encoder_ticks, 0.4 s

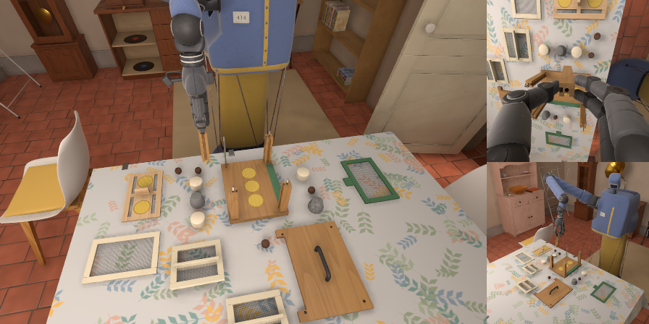R joints 131 47 -123 129 -70 10 -13, 658 -253 300, 15 0 -99, -99 0 -15, 21, tips 0 -23 176, 15 20 178, -15 20 178. Torso joints 669. Base. Camera 1288 -225 785, -67 11 -73, 16 99 0
3538,2581,645,3513,1255,2163,1905,21,0,-23,176,15,20,178,-15,20,178,669,0,0,2048

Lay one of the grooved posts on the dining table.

3484,2669,591,3529,1321,1908,1820,6,0,-17,174,15,15,176,-15,13,176,669,0,0,2048
